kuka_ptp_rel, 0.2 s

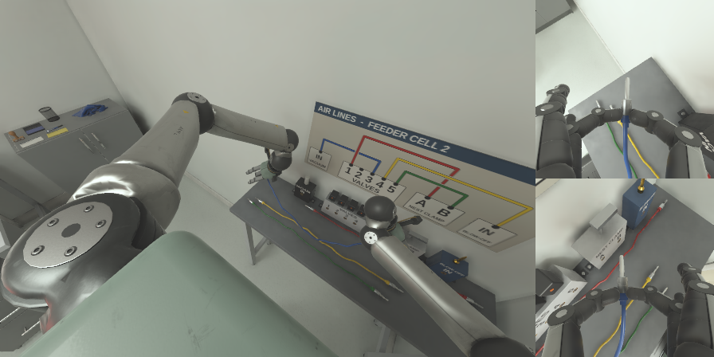R joints 47 15 -77 83 59 -115 138, 592 -143 168, 27 -46 -85, -75 -65 11, 7, tips 0 -15 130, 23 78 145, 0 9 132, -23 79 144. L joints 88 42 -115 88 -75 -31 -80, 592 407 171, 24 47 -85, 78 -61 -11, 7, tips 0 15 130, 23 -81 144, 0 -10 132, -23 -78 145. Torso joints 940. Base. Camera 120 47 805, 54 40 -74, 59 -81 0

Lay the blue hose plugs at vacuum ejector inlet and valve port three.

R: PTP_REL {A1 -0.76, A2 -0.78, A3 0.42, A4 2.72, A5 -1.47, A6 1.61, A7 -3.92}
R: GRIP(0.0)
L: PTP_REL {A1 0.99, A2 1.04, A3 -0.11, A4 5.22, A5 1.80, A6 -1.53, A7 -5.00}
L: GRIP(0.0)
L: SET_thumb({thumb_x 0.0, thumb_y 5.9, thumb_z 4.2})
L: SET_index({index_x 0.0, index_y 2.5, index_z 1.0})
L: SET_middle({middle_x 0.0, middle_y -8.0, middle_z 7.7})
L: SET_ring({ring_x 0.0, ring_y 1.9, ring_z 0.6})
